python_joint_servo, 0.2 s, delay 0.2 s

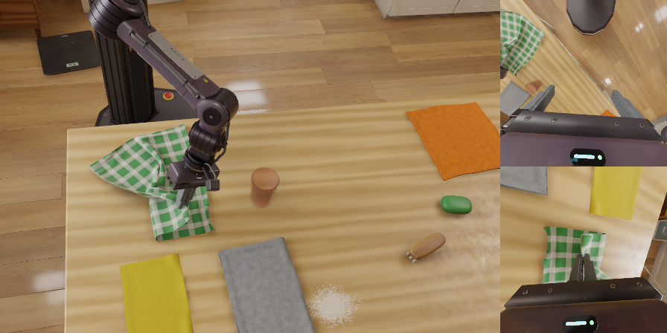R joints 90 41 -123 49 -73 2 -49, 558 -510 71, -7 -35 -94, -47 -81 34, 3. L joints 143 -10 -128 65 -75 66 155, 512 -33 430, 0 0 -100, 0 100 0, 110. Torso joints 759. Camera 960 -1002 1101, -26 53 -80, 83 55 10
right.servo_j([1.573, 0.707, -2.144, 0.863, -1.268, 0.029, -0.850])
right.gripper.move(0.003)
left.servo_j([2.487, -0.171, -2.236, 1.136, -1.302, 1.145, 2.709])
left.gripper.move(0.110)
torso.move(0.759)

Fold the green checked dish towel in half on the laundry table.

right.servo_j([1.458, 0.559, -2.160, 0.705, -1.205, 0.036, -0.857])
right.gripper.move(0.006)
left.servo_j([2.488, -0.171, -2.234, 1.137, -1.303, 1.144, 2.710])
